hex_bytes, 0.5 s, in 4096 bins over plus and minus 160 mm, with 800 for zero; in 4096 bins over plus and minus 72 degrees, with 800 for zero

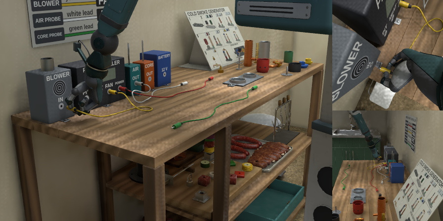R -285 356 1121, -73 62 -28, 40 73 55, 1, tips 19 34 106, 19 57 108, 7 45 62. Base. Camera 1192, -1 30 95, 100 2 0

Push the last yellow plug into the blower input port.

8987F684A7D6800855FFF800800800800800800800800800800800800
